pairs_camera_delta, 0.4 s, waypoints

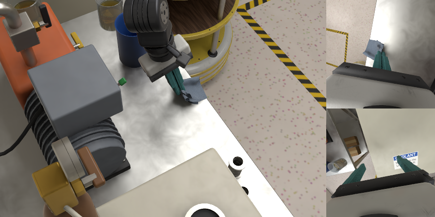R -324 -615 1105, -1 52 86, -49 -75 44, 110. L 38 -52 1029, 27 52 81, -85 52 -5, 2. Camera 890, 1 -52 -85

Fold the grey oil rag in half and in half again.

R: position x=+0 y=+0 z=+0 | L: position x=-23 y=+13 z=-3 rotation rx=-0.3 ry=+0.9 rz=-0.6 grip=-2
